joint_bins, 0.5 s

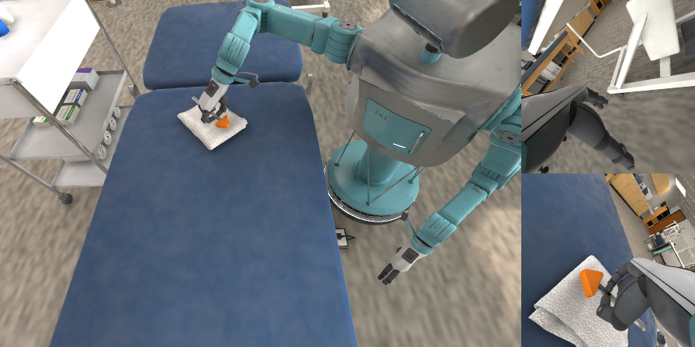R joints 122 87 -88 122 66 -78 38, 545 -436 796, -6 -18 -98, 99 -10 -4, 1, tips 18 35 106, 20 56 107, 6 45 63. L joints -4 15 -3 119 4 -53 13, 429 260 445, -1 0 -100, -100 0 1, 96, tips 15 12 123, 21 -106 124, 4 -106 125. Torso joints 51. Camera 860 104 1402, -36 -39 -85, -68 73 -5

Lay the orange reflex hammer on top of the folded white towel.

118 132 122 130 119 142 133 0 128 128 128 128 128 128 128 128 128 128 128 128 128 128 128 128 255 128 128 128 128 128 128 128 128 128 128
